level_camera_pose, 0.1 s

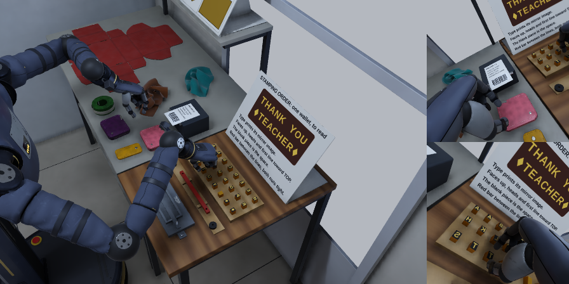R -31 1010 831, 4 100 2, 87 -4 50, 11, tips 15 27 124, 16 63 125, 6 44 74, -10 40 66, -21 39 60. L -264 919 1000, 12 97 -21, -87 0 -50, 11, tips 15 -28 124, 15 -65 125, 6 -44 74, -10 -40 66, -22 -39 59. Camera 1061, 0 73 68, 100 0 0
R492753458504600502587496550011t500500500i500500500m500500500r500500500l500500500 L434730500512597479413500450011t500500500i500500500m500500500r500500500l500500500

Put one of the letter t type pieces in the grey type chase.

R492754457504600502587496550000t500502500i500499500m500499500r500501500l501500500 Li500499500
